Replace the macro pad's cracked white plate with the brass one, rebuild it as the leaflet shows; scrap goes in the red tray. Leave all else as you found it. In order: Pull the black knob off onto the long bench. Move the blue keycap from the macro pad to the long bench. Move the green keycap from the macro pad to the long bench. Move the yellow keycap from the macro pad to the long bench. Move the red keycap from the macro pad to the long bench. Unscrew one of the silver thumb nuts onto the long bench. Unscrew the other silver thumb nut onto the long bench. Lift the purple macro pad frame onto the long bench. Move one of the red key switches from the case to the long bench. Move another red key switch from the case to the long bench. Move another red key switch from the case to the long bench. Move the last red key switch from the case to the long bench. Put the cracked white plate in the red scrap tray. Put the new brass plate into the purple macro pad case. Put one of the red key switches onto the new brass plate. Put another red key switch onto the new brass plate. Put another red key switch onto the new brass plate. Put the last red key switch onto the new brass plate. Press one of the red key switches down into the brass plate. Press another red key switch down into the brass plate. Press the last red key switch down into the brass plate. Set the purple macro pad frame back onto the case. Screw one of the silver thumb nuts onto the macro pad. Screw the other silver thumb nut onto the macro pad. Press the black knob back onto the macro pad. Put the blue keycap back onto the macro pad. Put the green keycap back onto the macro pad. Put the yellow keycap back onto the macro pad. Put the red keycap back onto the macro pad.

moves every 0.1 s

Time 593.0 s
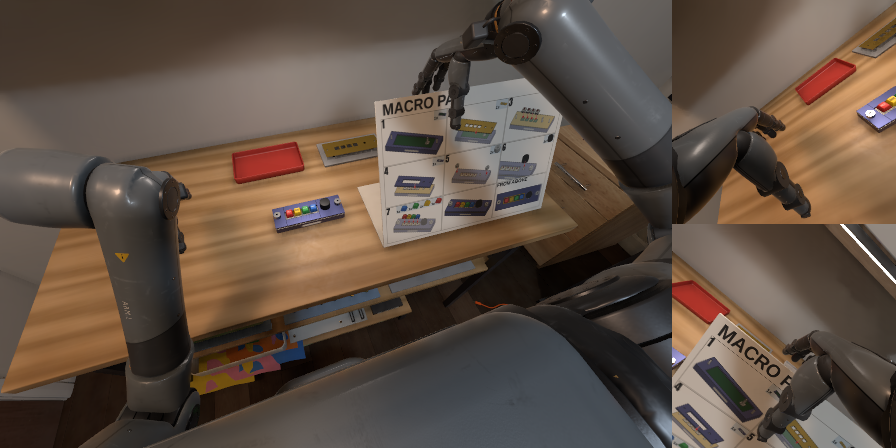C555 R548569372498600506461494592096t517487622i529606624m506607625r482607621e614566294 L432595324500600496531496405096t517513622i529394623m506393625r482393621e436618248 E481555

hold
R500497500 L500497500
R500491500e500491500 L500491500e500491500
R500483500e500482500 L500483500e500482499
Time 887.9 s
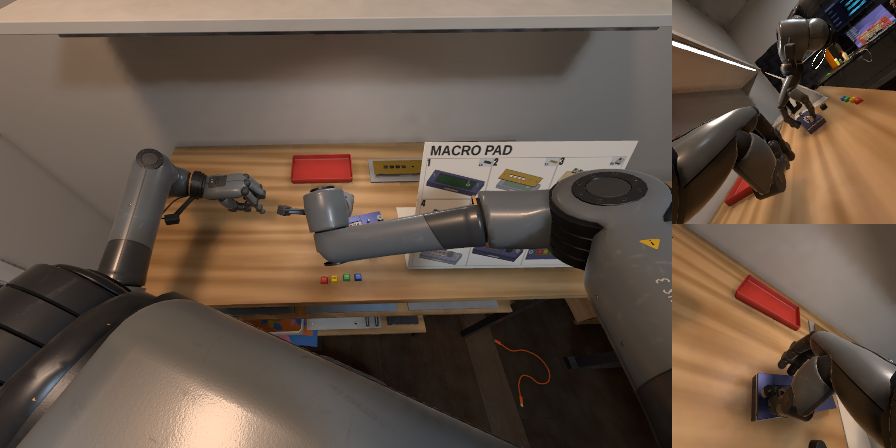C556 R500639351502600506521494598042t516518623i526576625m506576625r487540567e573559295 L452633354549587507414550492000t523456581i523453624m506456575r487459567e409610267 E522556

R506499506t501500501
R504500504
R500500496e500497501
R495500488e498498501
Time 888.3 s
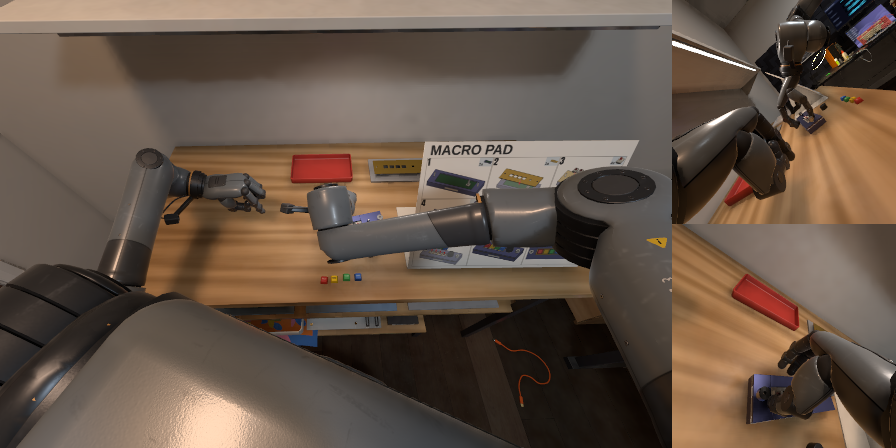C556 R501638351502600506521494598042t517518624i526576625m506576625r487540567e574557295 L452632354549587507414550492000t523456581i523453624m506456575r487459567e409610267 E522556

R488500489e492501502
R482500494
R482501503
R484500511
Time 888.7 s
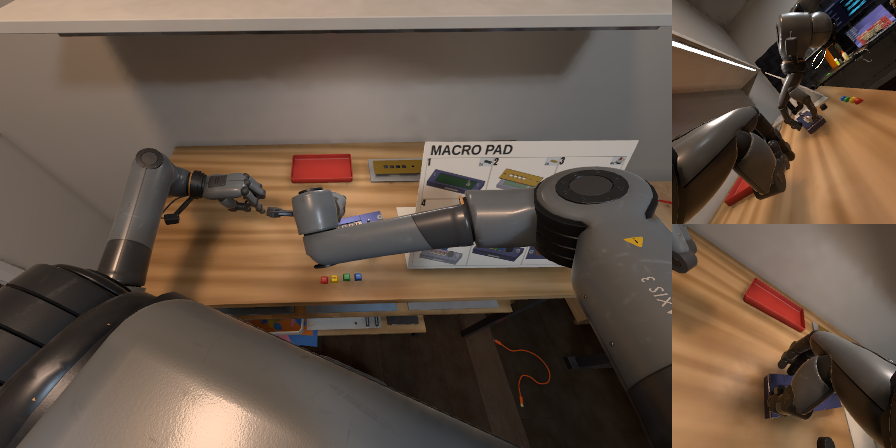C556 R495639350502600506521494598042t517518624i526576625m506576625r487540567e569559296 L452632354549587507414550492000t523456581i523453624m506456575r487459567e409610267 E522556

R492500516
R500499516
R504499507
R503499496
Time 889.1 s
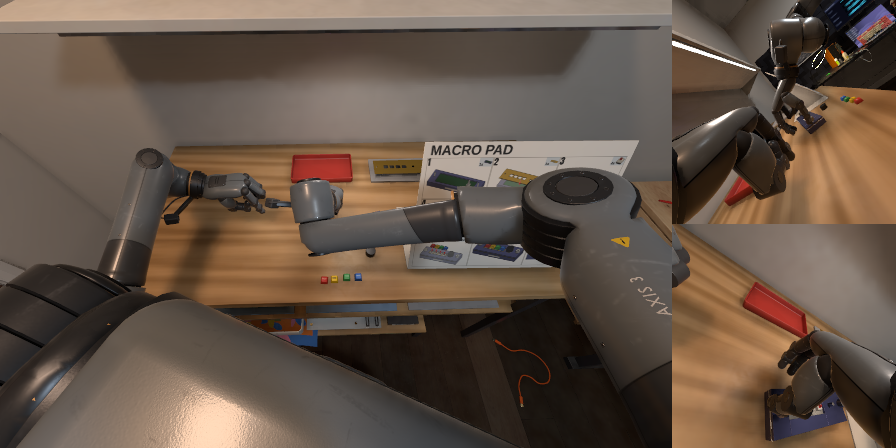C556 R494639355502600506521494598042t517518624i526576625m506576625r487540567e566559297 L452632354549587507414550492000t523456581i523453624m506456575r487459567e409610267 E522556

R502500492
R502500492
R503500493e504496500
R504500494t498500500
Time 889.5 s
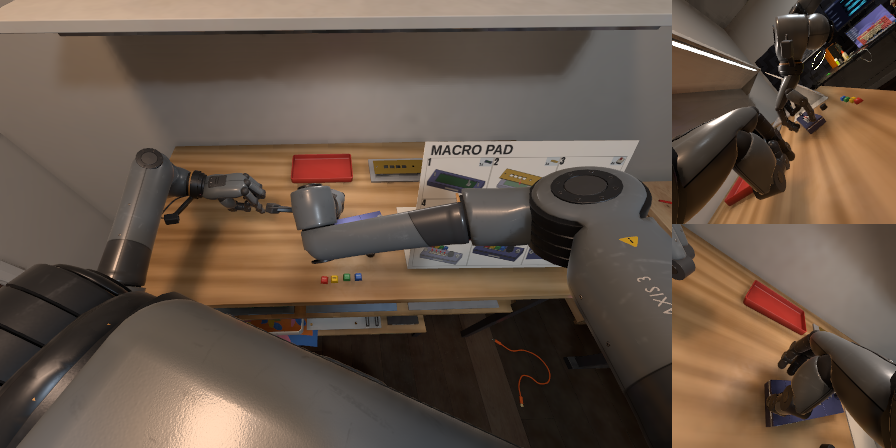C556 R495638351502600506521494598042t518517624i526576625m506576625r487540567e568559297 L452632354549587507414550492000t523456581i523453624m506456575r487459567e409610267 E522556

R506500495t498500499
R507501495
R508500498
R507500499t499502500
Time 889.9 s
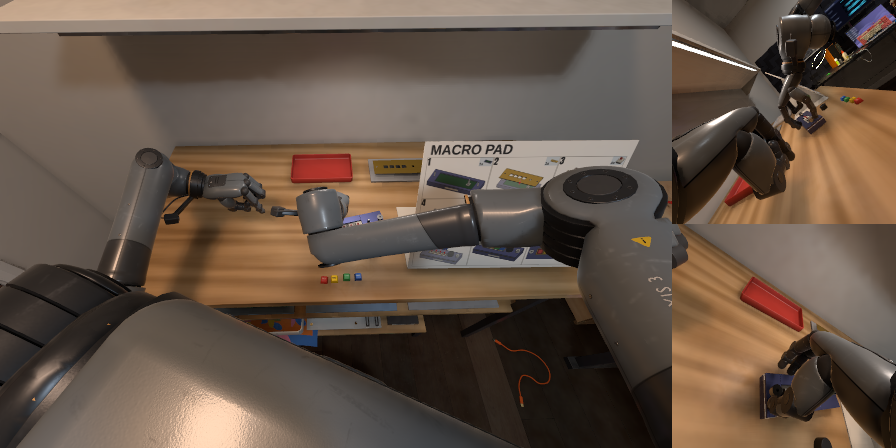C556 R497639350502600506521494598043t516516623i526576625m506576625r487540567e571558296 L452632354549587507414550492000t523456581i523453624m506456575r487459567e409610267 E522556

R507500501
R507500503t500502500
R506499504t501501500
R506499504
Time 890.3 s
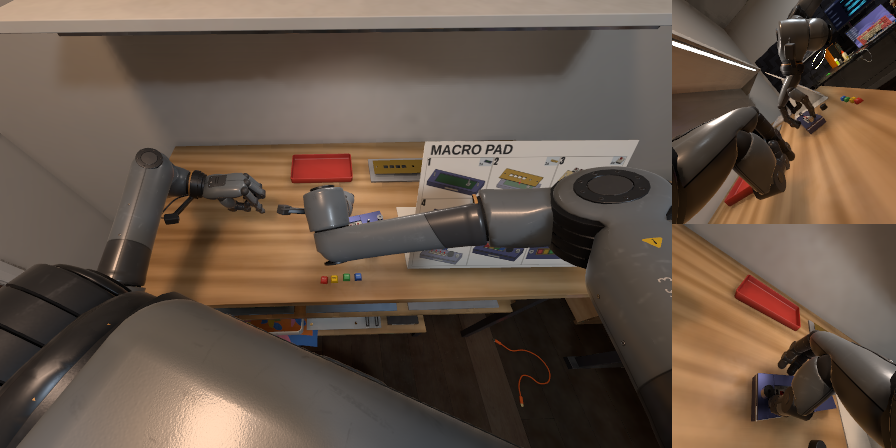C556 R500638351502600506521494598042t516518623i526576625m506576625r487540567e573558296 L452632354549587507414550492000t523456581i523453624m506456575r487459567e409610267 E522556

R506500505t501500500
R505500504
R500500496
R494499488
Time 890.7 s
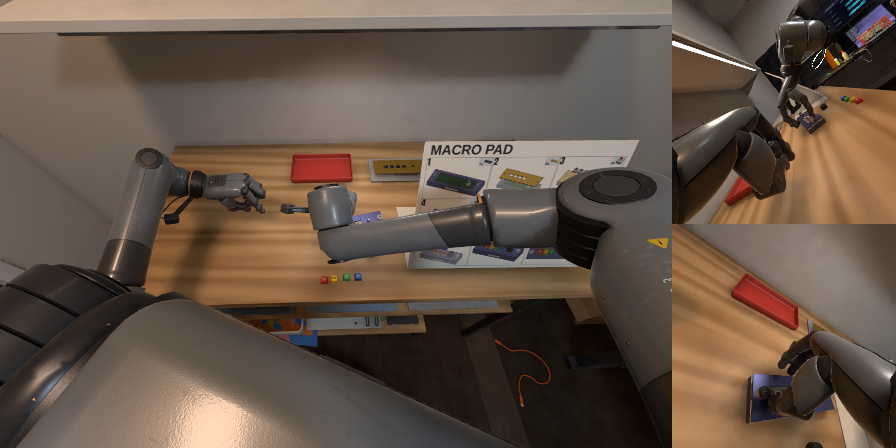C556 R501639351502600506521494598042t517518623i526576625m506576625r487540567e574558295 L452632354549587507414550492000t523456581i523453624m506456575r487459567e409610267 E522556

R487499488e492499502
R483499493
R489500498
hold
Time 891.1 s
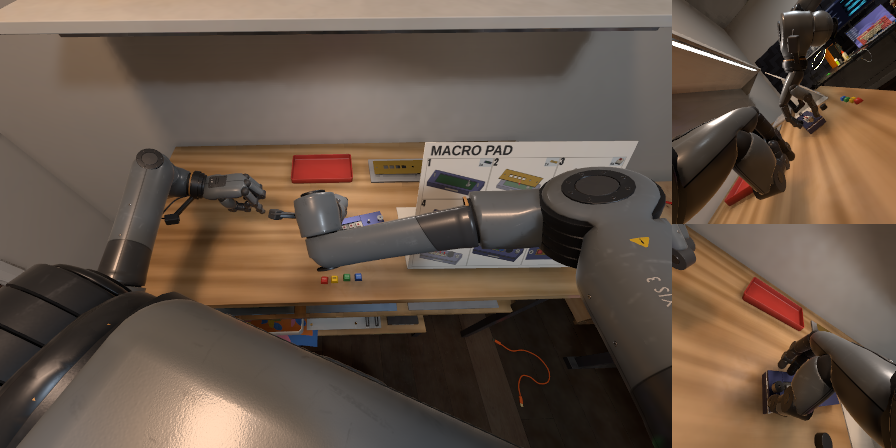C556 R497639348502600506521494598042t517518623i526576625m506576625r487540567e571558296 L452633354549587507414550492000t523456581i523453624m506456575r487459567e410610267 E522556

R500500500
hold
Rt500502500i500496500m500497500
R499500498t500505500i500495500m500495500
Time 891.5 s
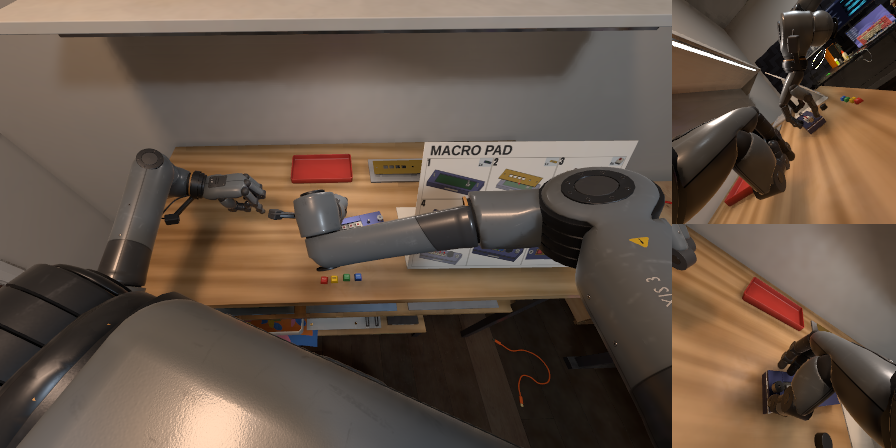C556 R496639348502600506521494598039t517519623i526574625m506575625r487540567e570559296 L452632354549587507414550492000t523456581i523453624m506456575r487459567e409610267 E522556

R498500495t500507500i499494500m500495500
R497500494t500504500i499494500m500495500
R498500495t500503500i499494500m500495500
R499499497t500503500m500495500
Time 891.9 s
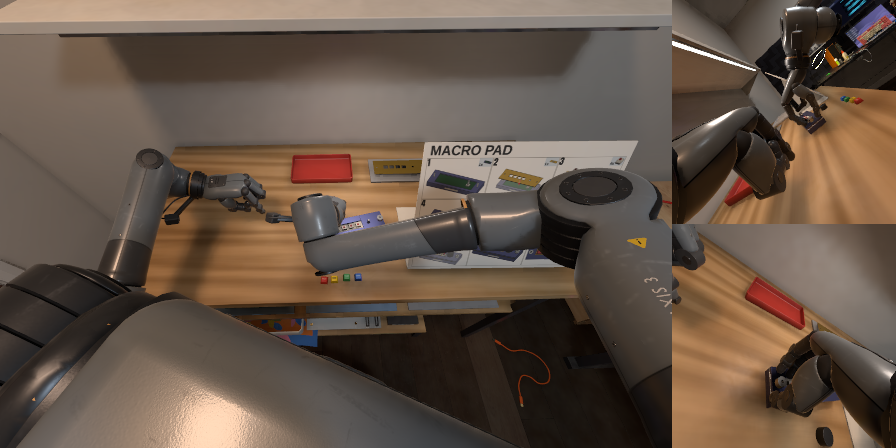C556 R495639346502600506521494598028t517524623i525568625m506569625r487540567e570559296 L452632354549587507414550492000t523456581i523453624m506456575r487459567e409610267 E522556

Rt500503500
Rt500504500
Ri500496499m500498499
Rt500501500i500497500m500498500
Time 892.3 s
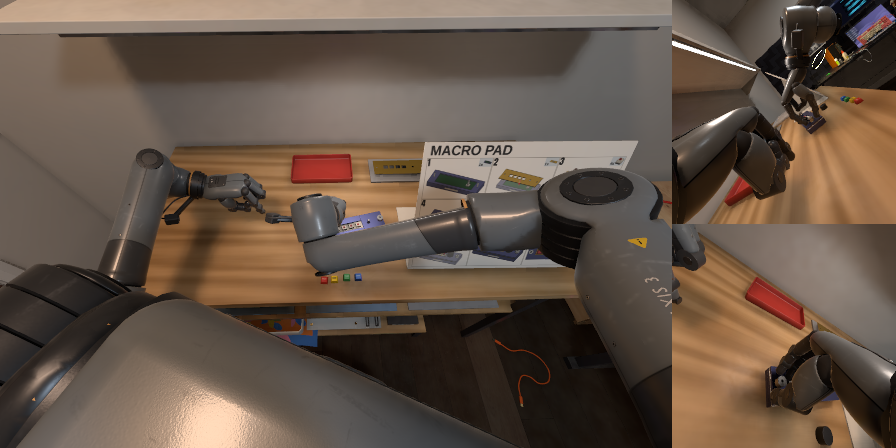C556 R495639346502600506521494598020t517528623i525564625m506565624r487540567e570559296 L452633354549587507414550492000t523456581i523453624m506456575r487459567e409610267 E522556

Rt500504500i499494500m500495500
Rt500504500
Rt500504500i499494500m500495500
Rt500504500i499494500m500495500
